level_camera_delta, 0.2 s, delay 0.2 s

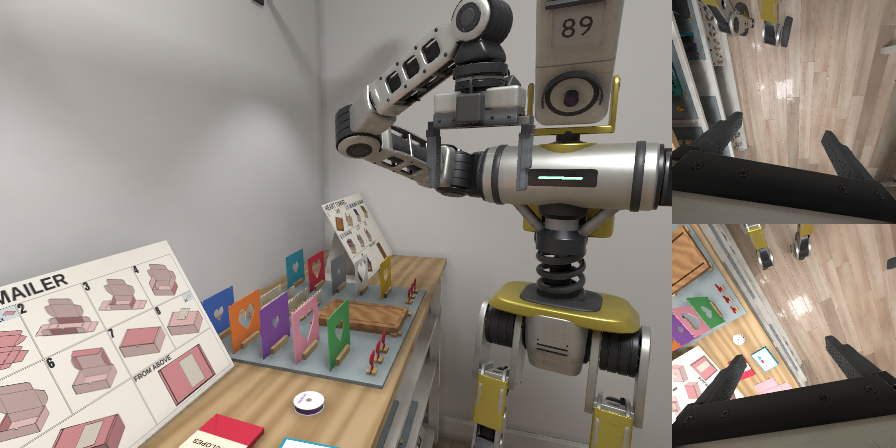R 196 43 575, 0 100 0, 81 0 -58, 110. L 493 190 458, 0 100 0, 81 0 -58, 110. Base. Camera 441, 0 17 98, 100 2 0

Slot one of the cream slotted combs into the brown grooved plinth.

R501499502500500500500 L501499502500500500500 B508499436
